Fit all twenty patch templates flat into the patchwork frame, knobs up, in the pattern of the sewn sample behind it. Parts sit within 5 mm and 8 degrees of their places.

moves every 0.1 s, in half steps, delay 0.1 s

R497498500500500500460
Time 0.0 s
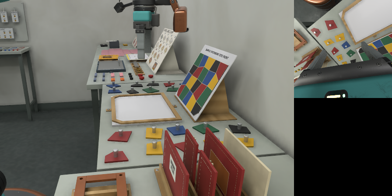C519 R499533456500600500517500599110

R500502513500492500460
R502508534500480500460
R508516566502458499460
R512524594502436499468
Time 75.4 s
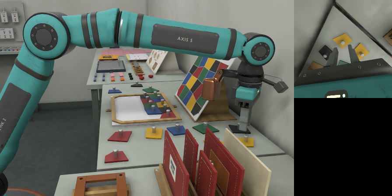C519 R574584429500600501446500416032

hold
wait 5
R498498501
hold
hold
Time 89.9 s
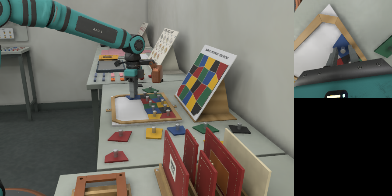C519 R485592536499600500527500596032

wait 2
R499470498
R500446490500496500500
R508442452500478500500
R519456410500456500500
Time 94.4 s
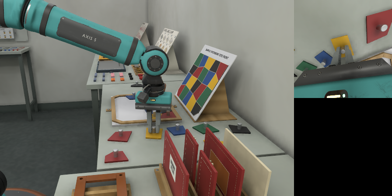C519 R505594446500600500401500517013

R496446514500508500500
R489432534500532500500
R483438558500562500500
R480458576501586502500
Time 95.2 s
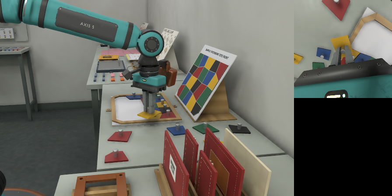C519 R501582463500600499432500574013

R475496590502606499500
R475498590500606500500
R475496590500606500500
R475498590500604500500
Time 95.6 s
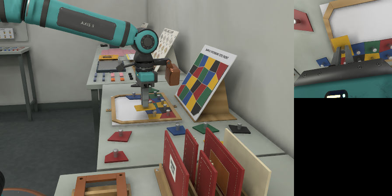C519 R498582478500600500487500599013

R477496589502604499500
R477498589502606499500
R477498589502606499500
R475498590501606502500
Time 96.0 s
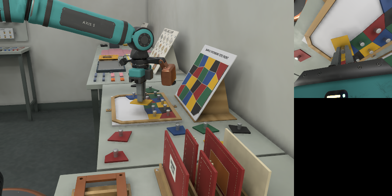C519 R494582493501600500545500589013

R475498590501606502500
R475498590501606502500
R476500587500604500500
R476506581500596500500
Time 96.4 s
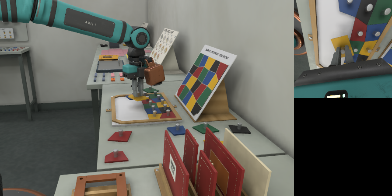C519 R491582507500600499584500554013

R479516572500584500500
R485528548501556502500
R492534525503530500500
R497530505
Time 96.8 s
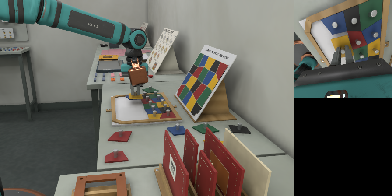C519 R487586520500600499600500505013

R499522498
R499510498
hold
hold
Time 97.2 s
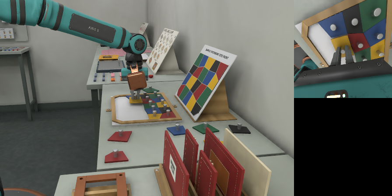C519 R487590520500600500600500502013

hold
R499504498
R499510498
R500512500
R501508502
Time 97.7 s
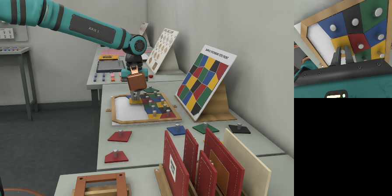C519 R487591520500600500600500502013

R501504502
R500502500498500501519
hold
hold
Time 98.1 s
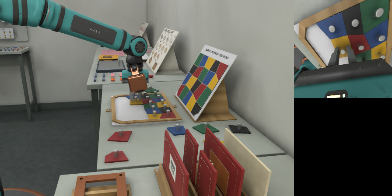C519 R488592520500600500600500502032

hold
R497496497
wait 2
R499470498
R502446490
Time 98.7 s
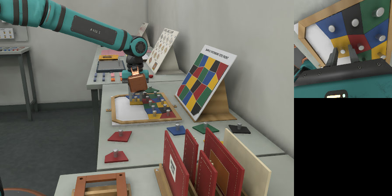C519 R488592520499600499600501502032

R520440458
R542456419502502499500
R563478384500506500500
R574488367
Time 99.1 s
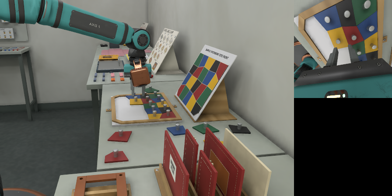C519 R492584513500600500600500502032

R578494359499508498500
R580496357
R578498356499508498500
R578498356499506498500
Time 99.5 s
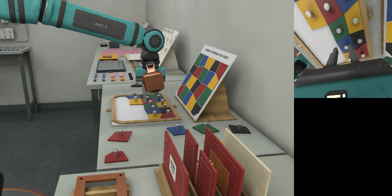C519 R505583490500600500600500498032

R578498356499508498500
R578498356499506498500
R580496357499508498500
R583498358
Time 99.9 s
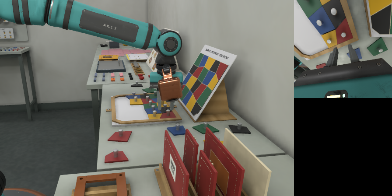C519 R518583467500600500600500494032

R592498366499508498500
R603498377
R622500403499508498500
R640500432
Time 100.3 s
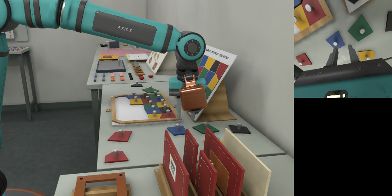C519 R534583445500600500600500490032

R651500472499508498500
R654500511
R644500543500508500500
R630502561500506500500
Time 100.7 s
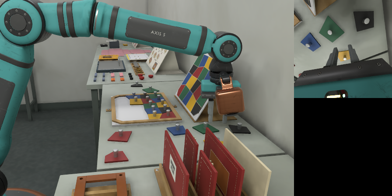C519 R558583441500600500599500487032

R606502563500506500500
R580500554
R548498533
R521496516
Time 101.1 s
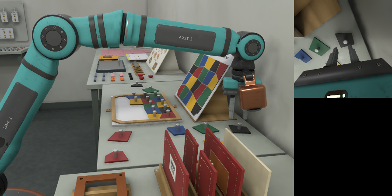C519 R576584450499600500599501484032

hold
hold
hold
hold
R499526498
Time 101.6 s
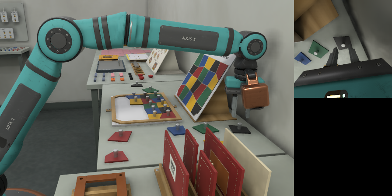C519 R577584452499600500599501484032

R499552498
R499560498
R499546498
R499522498500502497500
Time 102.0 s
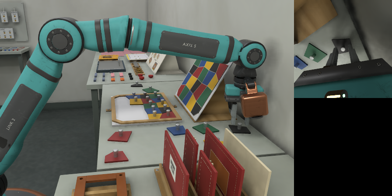C519 R578592452499600500599501484032

hold
hold
R497498500500500500468
hold
